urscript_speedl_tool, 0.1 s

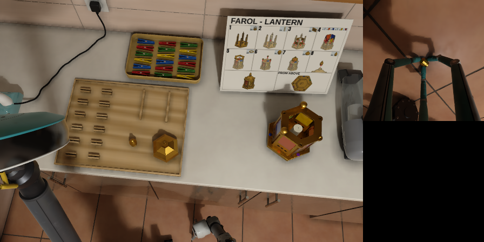R 95 2029 76, 1 100 0, 33 0 -94, 21, tips 0 -16 199, 16 9 200, -15 8 199. Base. Camera 2041, 0 93 36, 100 0 0

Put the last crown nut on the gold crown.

speedl(in_tool([0.000, 0.000, 0.000, 0.00, 0.00, 0.00]), a=5)
rq_move(250)
set_thumb([0.000, 0.010, -0.005])
set_index([-0.015, -0.010, -0.005])
set_middle([0.018, -0.011, -0.006])
set_base([0.000, 0.000, 0.00])
